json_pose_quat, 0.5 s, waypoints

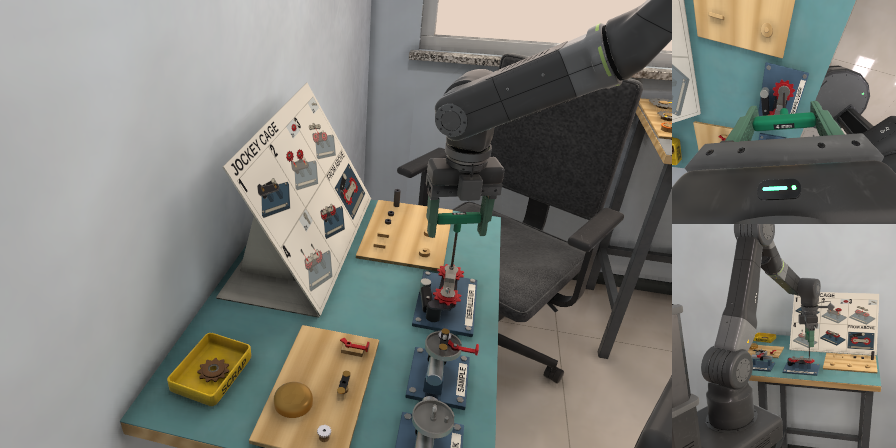R 530 30 137, -1 0 -100, -69 -72 1, 75. Base. Camera 152 750 635, 57 -63 -53, -74 -68 1
{"arm": {"position": [0.530, 0.030, 0.137], "rotation": [0.002, 0.927, -0.374, -0.003], "gripper": 0.075}, "base": [0.000, 0.000, 0.000]}

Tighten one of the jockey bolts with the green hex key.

{"arm": {"position": [0.530, 0.031, 0.138], "rotation": [0.001, 0.956, -0.293, -0.003], "gripper": 0.065}}
